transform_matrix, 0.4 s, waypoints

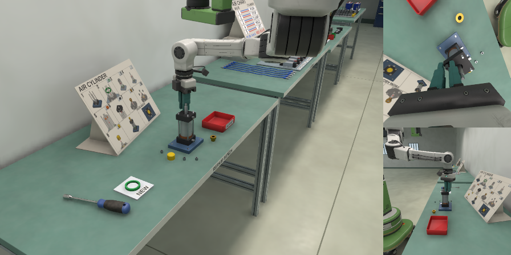R 861 -144 159, 0 0 -100, -99 17 0, 14. Base. Camera -52 676 684, 65 -61 -45, -68 -73 1
matrix: -0.168 -0.986 0.001 0.861 -0.986 0.168 0.000 -0.144 0.000 -0.001 -1.000 0.159; gripper: 0.014
base: 0.000 0.000 0.000

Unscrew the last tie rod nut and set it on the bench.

matrix: -0.618 -0.786 0.000 0.861 -0.786 0.618 0.000 -0.144 0.000 0.000 -1.000 0.159; gripper: 0.000
